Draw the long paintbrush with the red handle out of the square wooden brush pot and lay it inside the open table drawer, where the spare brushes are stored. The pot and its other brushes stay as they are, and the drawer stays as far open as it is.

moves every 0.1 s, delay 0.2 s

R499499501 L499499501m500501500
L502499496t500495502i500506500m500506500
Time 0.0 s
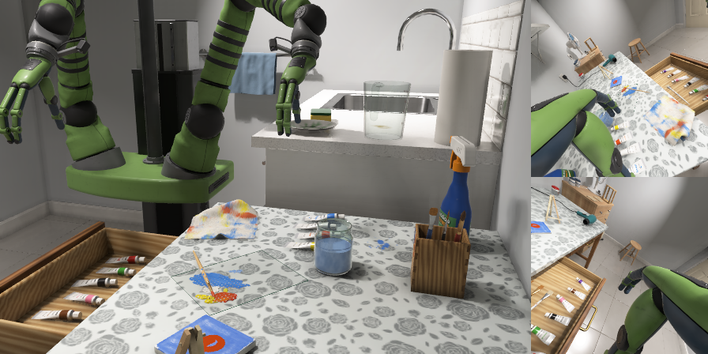C517 R380551501500600500473500404118t515472641i523610644m506610644e356478615 L516550519500600500527500596118t515527641i523390644m506390644e485472625

L507498488499499500500t500489502i500512500m500512500
L515498476498497502500t500489502i500512500m500512500
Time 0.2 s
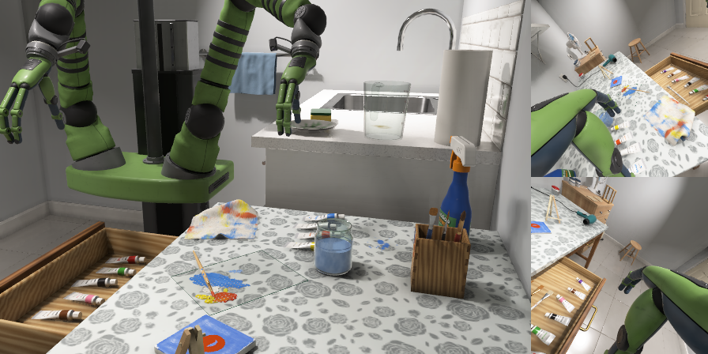C517 R380551501500600500473500404118t515472641i523610644m506610644e356478615 L516550519500600500527500596118t515527641i523391644m506391644e485472624

L522497464496493504500t500491503i500512500m500512500
L526498457494488506500t500491501i500512500m500512500
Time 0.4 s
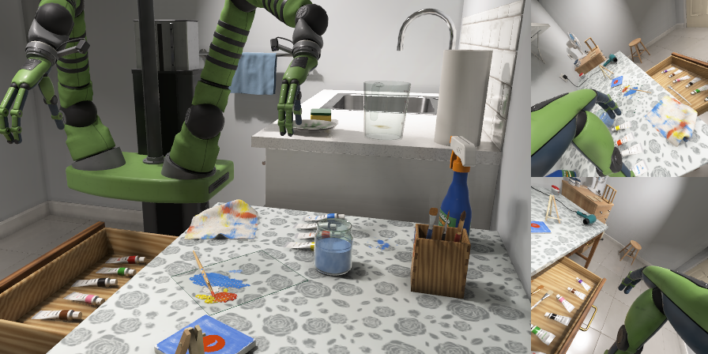C517 R380551501500600500473500404118t515472641i523610644m506610644e356478615 L517550516500600500527500596107t515520643i523399644m506398644e485472623

L527498456492484508500t500491500i500512500m500512500
L526498461490482509500t500495498i500512500m500512500
